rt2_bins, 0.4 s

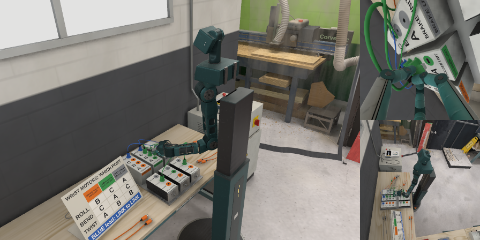R 399 109 161, 73 -4 -68, -29 88 -36, 15, tips 0 -18 153, -9 -5 138, -17 10 153. Base. Camera -713 1184 1252, 56 -67 -48, -78 -63 -2

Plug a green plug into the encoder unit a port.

0 129 128 121 126 121 135 255 128 128 128 128 128 128 128 128 128 128 128 128
